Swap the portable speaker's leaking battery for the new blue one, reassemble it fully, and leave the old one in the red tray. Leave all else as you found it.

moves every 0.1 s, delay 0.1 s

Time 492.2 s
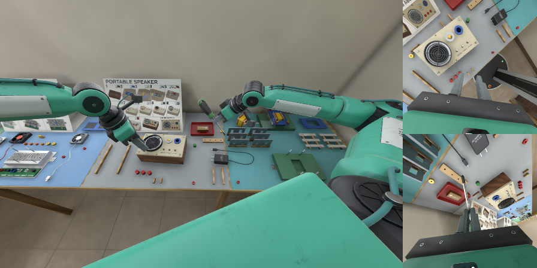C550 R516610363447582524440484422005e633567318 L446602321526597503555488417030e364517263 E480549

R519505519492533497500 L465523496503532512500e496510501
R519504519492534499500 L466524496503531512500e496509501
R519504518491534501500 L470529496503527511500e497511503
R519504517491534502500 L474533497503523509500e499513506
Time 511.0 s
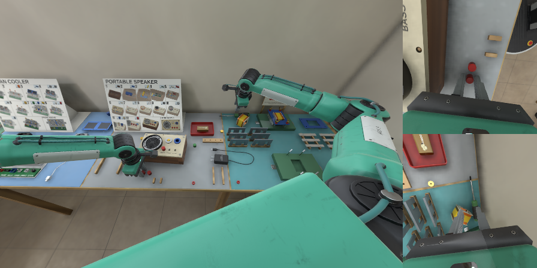C550 R550620403500593537498462593030e624572325 L431651319500600500492500400017e363550274 E480549

hold
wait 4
L500491498
L500481499
L500468499
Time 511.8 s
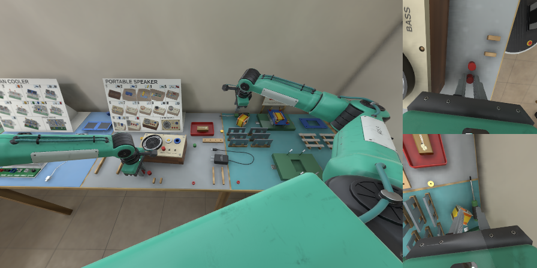C550 R550620403500593537498463593030e624572325 L431649319500600500492500400017e363549274 E480549

L500460499
L502455501e499475493
L507457503e505476499
L518465511
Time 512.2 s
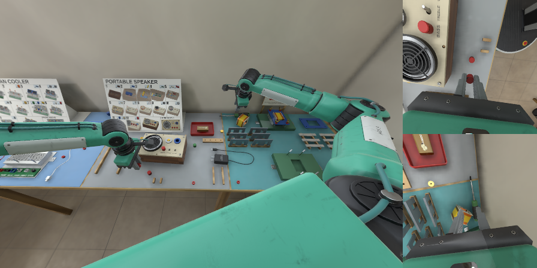C550 R550620403500593538498462593030e624572326 L432632320500600500492500400017e362540270 E480549

L529476518
L540487525
L546496529e538500538
L546499529e543502538
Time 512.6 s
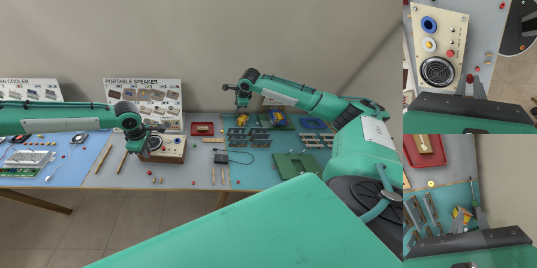C550 R550620403500593537498463593030e624572326 L447623328500600499492499400017e370535279 E480549

L542499525501500500500e538504531
L532499519e529506522
L521499512e519506514
L509500505e510503507
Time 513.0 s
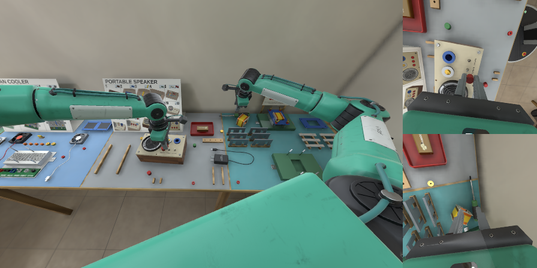C550 R550620403500593537498463593030e624572325 L464623339500600500492500400017e388536293 E480549

hold
L499499499
hold
hold
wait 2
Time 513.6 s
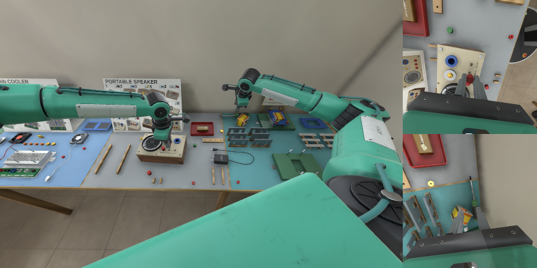C550 R550620403500593537498463593030e624572325 L464623339500600500492500400017e389536293 E480549

L499501499
L498503499
L498504499
L498504499
L498505499
